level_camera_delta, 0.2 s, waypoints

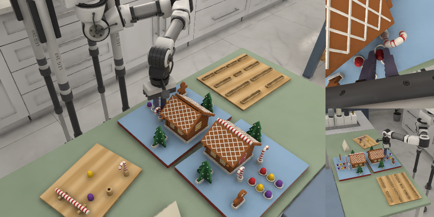R -12 730 782, 0 100 -1, -89 0 -46, 16. Base. Camera 781, 0 68 73, 100 0 0

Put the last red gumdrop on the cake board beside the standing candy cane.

R500505499500500500484 B500500500
